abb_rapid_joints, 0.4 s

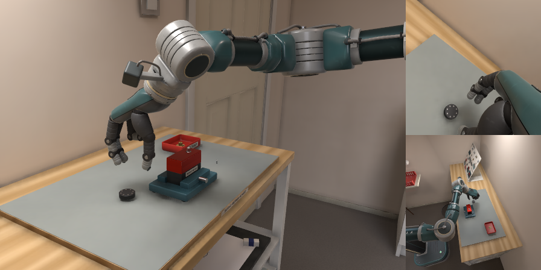R joints 80 10 -84 83 44 -83 75, 618 104 87, -1 0 -100, 100 -4 -1, 44, tips 15 17 125, 24 76 126, 7 76 126, -10 40 66, -22 39 60. Torso joints 630. Base. Camera 240 559 318, 44 -85 -30, -88 -47 2
MoveAbsJ [79.6,9.9,-83.6,82.6,43.9,-83.4,75.4], vmax, fine, tool0;
g_MoveTo 44.3;
Set_thumb [15.4,16.7,124.9];
Set_index [24.3,75.8,125.7];
Set_middle [6.8,76.0,125.7];
Set_ring [-10.0,40.3,65.9];
Set_little [-21.6,38.8,60.0];
Set_torso [629.9];
Set_base [0.0,0.0,0.0];

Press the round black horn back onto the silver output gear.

MoveAbsJ [76.3,7.4,-85.1,78.1,40.4,-79.7,75.9], vmax, fine, tool0;
g_MoveTo 44.6;
Set_middle [6.8,76.1,125.7];
Set_ring [-10.1,40.4,65.7];
Set_little [-21.4,38.6,60.0];
Set_base [0.0,-0.1,0.0];
